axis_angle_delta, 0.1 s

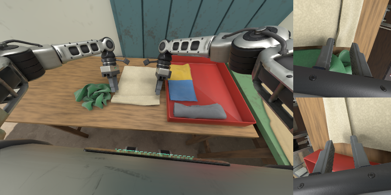R 415 -25 849, -60 11 -79, 80 7 -60, 30. L 410 203 848, -60 -14 -79, -80 2 60, 30. Base. Head 5 58. Camera 109 6 1269, 53 5 -85, 9 -100 0

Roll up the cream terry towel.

right position: 0.9 0.6 2.1; rotation: -0.02 -1.00 -0.07 7.7; gripper: 4.3
left position: 0.9 -0.6 2.1; rotation: 0.04 -1.00 0.06 8.2; gripper: 4.3
base: 0.0 0.0 0.0
